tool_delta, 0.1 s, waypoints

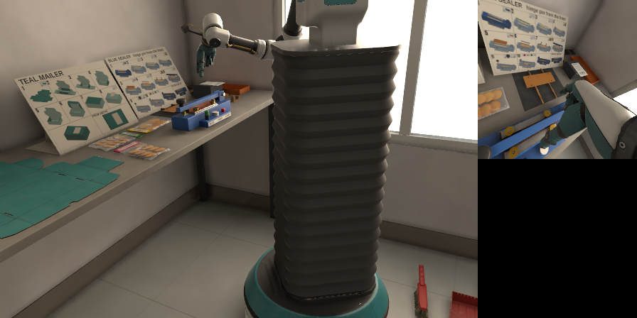R -177 293 1672, -20 98 -6, -19 3 98, 72, tips 15 -12 123, 15 105 124, 6 43 74, -10 40 66, -21 39 60. Base. Camera 1277, -2 38 92, 100 5 0

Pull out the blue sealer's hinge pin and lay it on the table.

R488502491494506513501t500500500i500500500m500500500r500500500l500500500 B500500500
